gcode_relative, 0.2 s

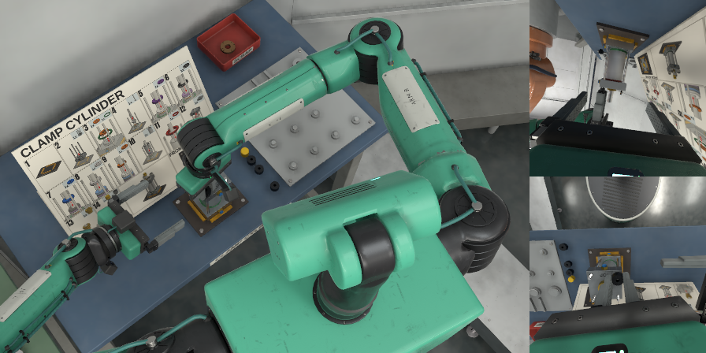R 451 36 150, 0 0 -100, -36 93 0, 20. L 464 134 138, 26 -94 -21, 96 26 0, 110. Base. Camera -90 230 1436, 36 -22 -91, -46 -89 4

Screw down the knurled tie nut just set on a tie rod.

T1 G91 G1 X0.2 Y1.0 Z0.0 A0.0 B0.0 C-13.8 S11.7
